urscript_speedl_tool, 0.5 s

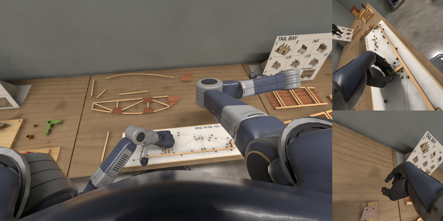R 476 563 420, 0 100 0, 33 0 94, 6, tips 15 32 124, 16 62 126, 6 44 75, -10 40 66, -21 39 60. L 3 681 135, 5 100 4, -100 5 -5, 3, tips 15 -37 124, 24 -55 125, 6 -54 126, -10 -43 56, -22 -41 51. Base. Head -6 63. Camera 715, 0 89 45, 100 0 0

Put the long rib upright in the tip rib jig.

speedl(in_tool([0.000, 0.000, 0.000, 0.00, 0.00, 0.00]), a=5) # right
rq_move(239) # right
set_thumb([0.000, 0.000, 0.000]) # right
set_index([0.000, 0.000, 0.000]) # right
set_middle([0.000, 0.000, 0.000]) # right
set_ring([0.000, 0.000, 0.000]) # right
set_little([0.000, 0.000, 0.000]) # right
speedl(in_tool([0.000, 0.000, 0.000, 0.00, 0.00, 0.00]), a=5) # left
rq_move(203) # left
set_thumb([0.000, 0.027, 0.002]) # left
set_index([0.000, -0.021, 0.002]) # left
set_middle([0.000, -0.027, 0.002]) # left
set_ring([0.000, 0.002, 0.004]) # left
set_little([0.000, 0.000, 0.000]) # left
set_base([0.000, 0.000, 0.000])
set_head([0.00, 0.00])
